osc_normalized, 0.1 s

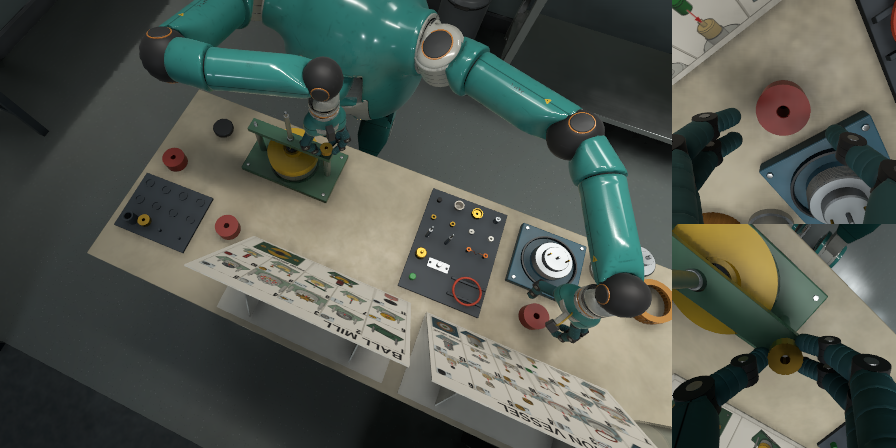R 335 67 145, -1 -1 -100, -67 74 0, 20, tips 0 -20 145, 12 18 146, -12 18 146. L 480 660 66, 0 0 -100, -59 -81 0, 73, tips 0 45 145, 12 -45 146, -12 -45 146. Base. Camera 756 271 917, -31 -13 -94, -39 92 0

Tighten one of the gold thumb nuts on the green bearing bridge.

[-0.001, -0.002, 0.000, 0.002, 0.002, -0.175, 0.91, 0.000, 0.000, 0.000, 0.000, 0.000, 0.000, 0.000, 0.000, 0.000, 0.000, 0.000, 0.000, 0.000, 0.000, 0.000, -0.17, 0.000, 0.000, 0.000, 0.000, 0.000, 0.000, 0.000, 0.000, 0.000, 0.000, 0.000, 0.000]
